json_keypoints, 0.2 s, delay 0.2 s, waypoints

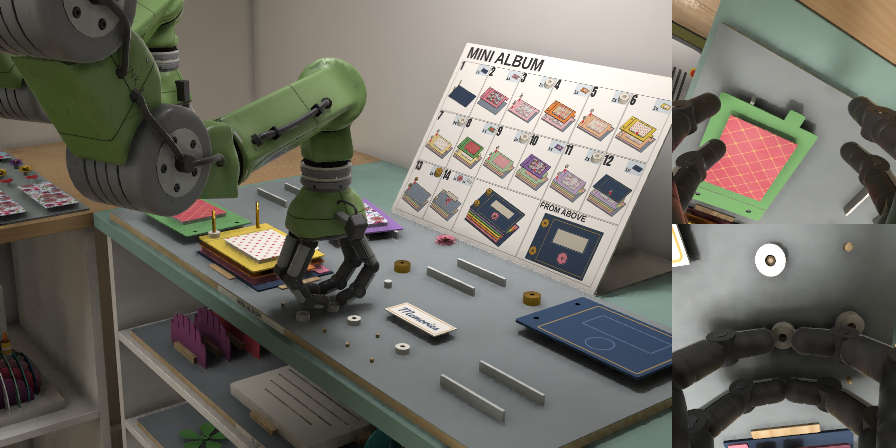R 388 -67 816, 0 0 -100, -99 14 0, 9, tips 18 -13 131, 18 12 131, -18 7 130, -18 -6 130. L 403 397 888, 0 0 -100, 89 46 0, 85, tips 18 51 147, 18 -51 147, -18 -51 147, -18 51 147. Base. Camera -225 -936 1277, 55 77 -32, 81 -58 1
{"right": {"points": [387.9, -67.5, 935.9, 402.1, -69.5, 815.9, 373.5, -65.3, 816.0], "thumb": [18.4, -12.6, 130.8], "index": [18.4, 12.4, 130.5], "middle": [-18.4, 6.6, 130.0], "ring": [-18.4, -5.7, 130.1]}, "left": {"points": [403.5, 396.3, 1007.7, 450.0, 420.8, 887.6, 356.3, 372.5, 887.7], "thumb": [18.4, 50.7, 146.6], "index": [18.4, -50.7, 146.6], "middle": [-18.4, -51.2, 146.9], "ring": [-18.4, 51.2, 147.0]}, "base": [0.0, 0.0, 0.000]}

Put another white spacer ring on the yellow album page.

{"right": {"points": [387.8, -66.3, 981.8, 398.0, -67.3, 861.8, 378.1, -64.7, 861.8], "thumb": [18.4, -8.1, 127.9], "index": [18.4, 4.3, 126.6], "middle": [-18.4, 2.2, 126.9], "ring": [-18.4, 0.1, 126.5]}, "left": {"points": [403.4, 396.6, 1007.5, 450.0, 421.1, 887.4, 356.0, 372.6, 887.6], "thumb": [18.4, 50.9, 146.6], "index": [18.4, -50.7, 146.3], "middle": [-18.4, -51.7, 146.7], "ring": [-18.4, 51.5, 147.0]}, "base": [0.0, 0.2, 0.000]}
